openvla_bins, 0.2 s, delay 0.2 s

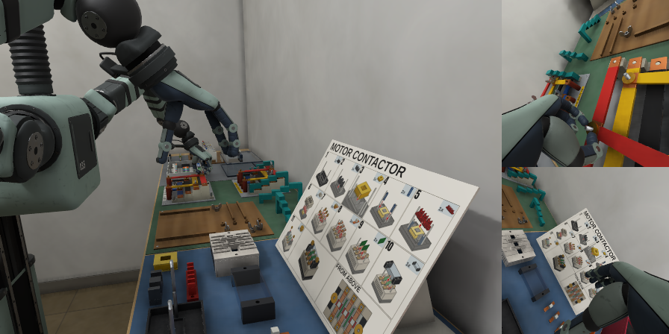R -78 -21 488, 3 97 23, 89 -13 44, 81, tips 13 -10 103, 18 89 104, 3 90 105, -11 90 102. L -190 30 1343, 0 97 24, -95 -8 30, 7, tips 15 -25 91, 15 -51 92, 6 -37 57, -8 -35 50. Base. Camera 394, -4 -97 -23

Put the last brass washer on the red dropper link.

128 128 128 128 128 128 255 128 128 128 128 128 128 128 128 128 128 128 128 128 128 128 128 128 128 9 128 129 128 128 127 129 128 128 128 128 128 128 128 128 128
